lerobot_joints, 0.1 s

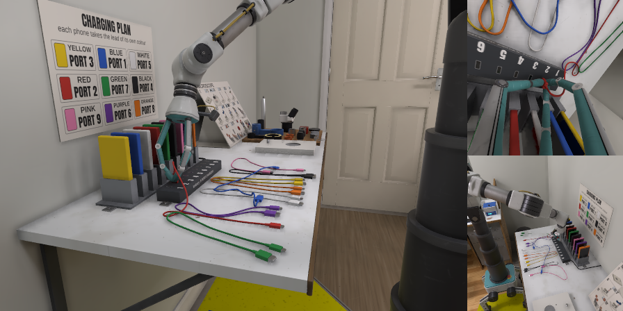R joints 74 32 -116 83 97 -37 -40, 580 -83 47, 1 38 -92, 9 92 38, 0, tips 0 -9 194, 3 3 201, -2 5 200. Torso joints 520. Base. Camera 214 562 286, 30 -92 -25, -95 -30 -2
{"j1.pos": 74.1, "j2.pos": 31.6, "j3.pos": -115.9, "j4.pos": 82.7, "j5.pos": 97.3, "j6.pos": -36.7, "j7.pos": -40.2, "grip.pos": 0, "thumb_x.pos": 0.0, "thumb_y.pos": -9.1, "thumb_z.pos": 194.5, "index_x.pos": 3.4, "index_y.pos": 3.3, "index_z.pos": 200.6, "middle_x.pos": -2.2, "middle_y.pos": 4.6, "middle_z.pos": 199.5, "t1.pos": 520.5, "forward.pos": 0.0, "left.pos": 0.0, "turn_left.pos": 0.0}

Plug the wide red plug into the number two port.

{"j1.pos": 74.1, "j2.pos": 31.6, "j3.pos": -116.0, "j4.pos": 82.6, "j5.pos": 97.3, "j6.pos": -36.9, "j7.pos": -40.0, "grip.pos": 41, "thumb_x.pos": 0.0, "thumb_y.pos": 21.7, "thumb_z.pos": 180.9, "index_x.pos": -46.1, "index_y.pos": -27.0, "index_z.pos": 163.7, "middle_x.pos": 44.7, "middle_y.pos": -25.6, "middle_z.pos": 164.4, "t1.pos": 520.3, "forward.pos": 0.0, "left.pos": 0.0, "turn_left.pos": 0.0}
